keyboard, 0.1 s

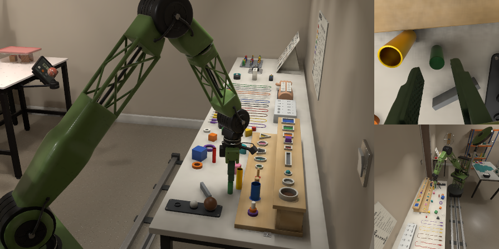R 161 757 1301, 0 100 0, -6 0 -100, 36. Base. Camera 826, 0 38 92, 100 0 0

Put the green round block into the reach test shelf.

> d1 f8
